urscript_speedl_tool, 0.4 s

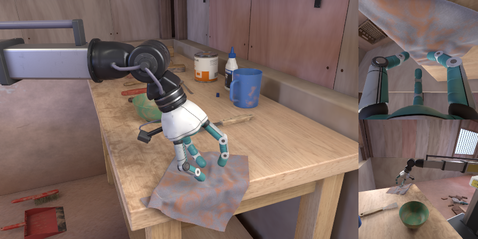R 49 337 538, 43 90 -6, 53 -21 82, 44, tips 0 -30 147, 25 15 147, -26 15 147. Camera 378, -1 39 92, 100 3 0

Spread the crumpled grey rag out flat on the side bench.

speedl(in_tool([0.019, -0.010, 0.045, 0.36, 0.67, 0.00]), a=5)
rq_move(177)
set_thumb([0.000, 0.000, 0.000])
set_index([0.000, 0.000, 0.000])
set_middle([0.000, 0.000, 0.000])
